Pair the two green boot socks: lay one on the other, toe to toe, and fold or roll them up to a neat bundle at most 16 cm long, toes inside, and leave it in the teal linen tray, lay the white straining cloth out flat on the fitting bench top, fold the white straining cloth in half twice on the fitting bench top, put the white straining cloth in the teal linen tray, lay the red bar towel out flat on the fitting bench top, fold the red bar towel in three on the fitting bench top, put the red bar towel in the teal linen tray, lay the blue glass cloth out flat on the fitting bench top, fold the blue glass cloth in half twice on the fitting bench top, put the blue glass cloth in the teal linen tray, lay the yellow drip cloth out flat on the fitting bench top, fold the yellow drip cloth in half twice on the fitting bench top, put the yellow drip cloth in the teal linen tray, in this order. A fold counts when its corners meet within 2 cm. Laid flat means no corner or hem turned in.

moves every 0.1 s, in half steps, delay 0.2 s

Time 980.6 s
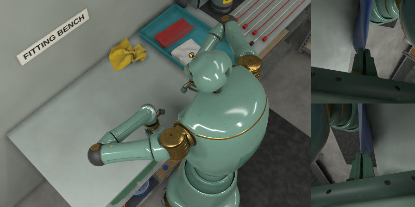C561 R568874459531590471434543562003e602802524 L512875401528591470564459435003e455813358

R472518529505500504500 L469518528504500505500
R473518528505500504500 L470516527504500505500
R473518528505500504500 L472518529504500505500
R470520530505500504500 L471520532504500505500
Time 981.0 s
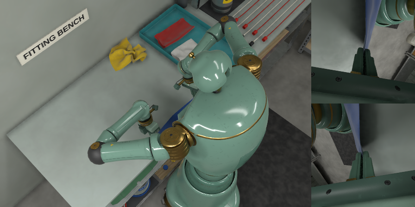C561 R560878467530591472433541562003e601803524 L504879409527592471565460435003e455813359

R470518530505500504500 L471520532504500505500
R470518530504500505500 L472518529505500506500
R472516529504500505500 L470518527
R472514529505500504500 L469518528504500505500
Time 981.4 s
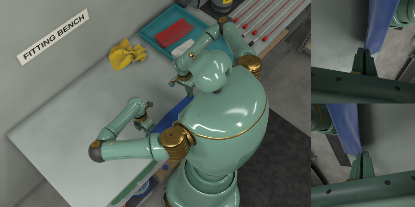C561 R553882474528592474433538563003e599804523 L497882416525593473566463434003e456814362

R473514530505500504500 L469516528504500505500
R473514530 L470516530
R473516530504500502500 L471514532501500504500
R473516530 L471512532502500503500
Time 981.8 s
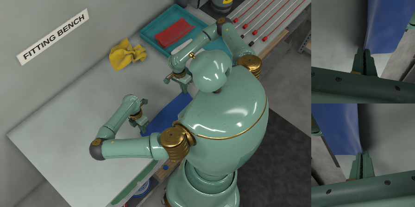C561 R546885480526594476432535564003e597805523 L490886422523594476567467433003e456815364

R473516530502498503500 L471512532502500503500
R476514528502498503500 L472512529502502503500
R478514524 L478510527
R480512520 L481510522502502503500
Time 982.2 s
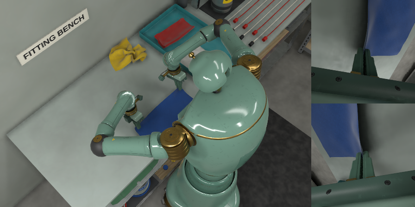C561 R540888487525594478431533564003e594806521 L483888429522595477567468433003e457816369

R484510515502498503500 L485508516
R489506508 L491504512
hold
R504500495 L506500501
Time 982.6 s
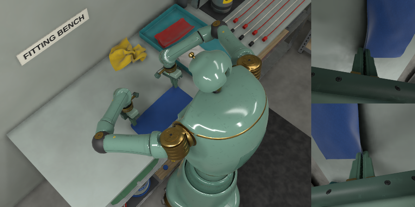C561 R534890493524595478430532564003e591808520 L478891435520595477567470432003e458817373

hold
R507500492
hold
R506500491500498500514 L510498497503504500514
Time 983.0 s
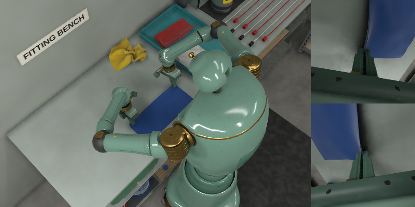C561 R533890494523595479430531565003e591808520 L476891436520595478567470432003e458817374

R501500492504498502508 L508498501505504504509
R500500493508498507522 L504500505508502507525
R498498497511498512500 L498500507511502512500
R495498504515500514521 L494500509515502514507
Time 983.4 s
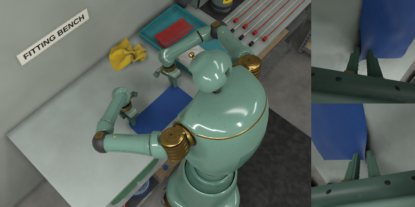C561 R533891494522595480431530565010e591808520 L476891436519596479567472432012e458817373

R492498506514500512500 L493498510514500515500
R490498507510498510500 L490496510511500512500
R492498509509498508500 L491496512509502508500
R493496508509500508503 L494496509508502507504
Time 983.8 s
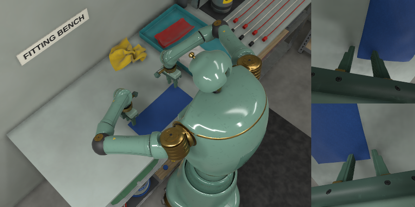C561 R531890496514598489429518568037e593807521 L474891438510599488569484430036e457817371

R496496505508500507500 L498496507505500506500
R498498504 L498498504505500506500
L501498502
hold
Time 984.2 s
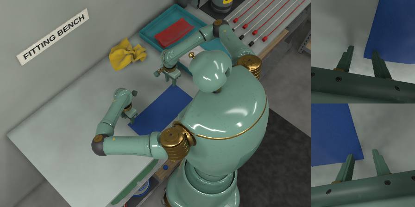C561 R528890498508600494428509569040e593807521 L471890441505600493570492429040e457817370

R505500496501498502500
hold
L506500498
hold
